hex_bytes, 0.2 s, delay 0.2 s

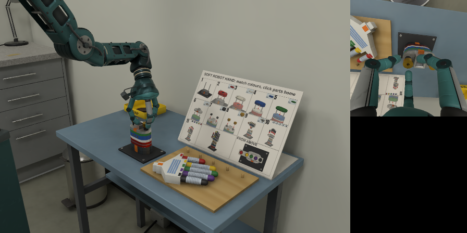R -109 454 1072, -1 100 1, -36 -1 93, 42, tips 0 -29 153, 26 15 152, -25 14 153. Base. Camera 590, 0 38 93, 100 1 0

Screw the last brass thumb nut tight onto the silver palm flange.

8097FA80180A80B29BB66800800800800800800800800800800800800
